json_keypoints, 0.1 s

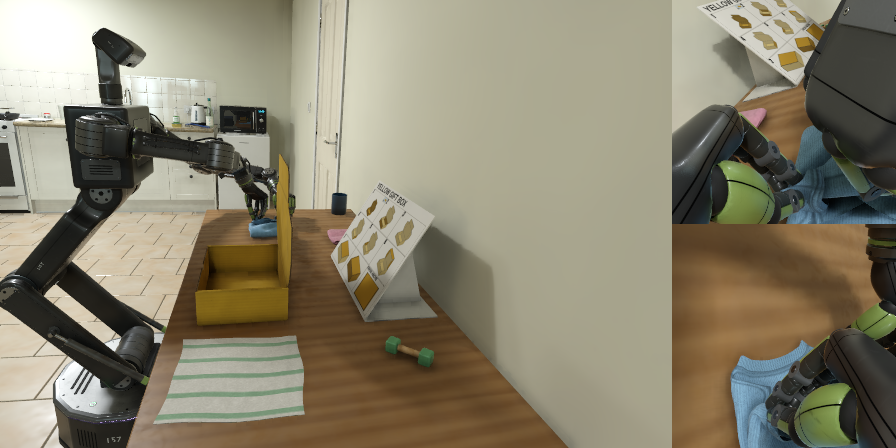R 460 135 48, 1 -31 -95, 72 66 -21, 0, tips 16 43 124, 21 49 125, 3 53 126, -13 47 122, -27 49 110. L 568 144 48, 2 -47 -88, -50 76 -41, 1, tips 15 -35 125, 22 -50 126, 4 -52 126, -13 -47 121, -28 -49 109. Base. Camera 458 -1440 511, 20 94 -29, 98 -19 5
{"right": {"points": [458.9, 172.1, 162.1, 453.0, 128.5, 50.0, 467.4, 141.8, 45.8], "thumb": [15.6, 43.0, 124.2], "index": [20.9, 49.3, 124.7], "middle": [3.1, 53.4, 126.4], "ring": [-12.5, 47.1, 121.5], "little": [-27.2, 48.5, 109.6]}, "left": {"points": [566.3, 200.6, 154.0, 563.1, 152.4, 43.6, 573.5, 136.4, 52.3], "thumb": [14.7, -34.9, 125.2], "index": [21.7, -50.2, 125.6], "middle": [4.0, -51.7, 126.2], "ring": [-12.6, -46.7, 121.2], "little": [-27.6, -48.8, 109.3]}, "base": [0.0, 0.0, 0.000]}

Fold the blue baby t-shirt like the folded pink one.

{"right": {"points": [455.7, 170.5, 171.4, 449.8, 127.1, 59.2, 464.2, 140.4, 55.1], "thumb": [15.6, 41.5, 123.2], "index": [20.9, 55.8, 125.2], "middle": [4.1, 57.4, 124.9], "ring": [-12.5, 54.6, 122.1], "little": [-29.2, 58.0, 110.1]}, "left": {"points": [564.5, 198.0, 163.2, 561.6, 149.5, 53.1, 571.5, 134.2, 61.3], "thumb": [15.7, -39.9, 123.3], "index": [20.6, -51.7, 125.1], "middle": [4.0, -56.7, 125.7], "ring": [-12.6, -54.7, 122.2], "little": [-29.1, -58.7, 110.3]}, "base": [0.0, -0.1, 0.000]}
